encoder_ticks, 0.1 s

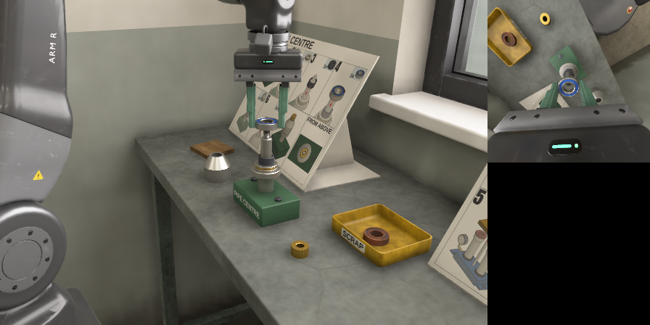R joints -18 24 83 0 73 -33, 517 81 176, 0 0 -100, -78 63 0, 40. Torso joints 380. Base. Camera 28 -523 425, 54 74 -39, 81 -59 0
1841,2321,2994,2047,2877,1675,40,380,0,0,2048

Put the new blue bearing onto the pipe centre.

1841,2322,2999,2047,2870,1675,30,380,0,0,2048
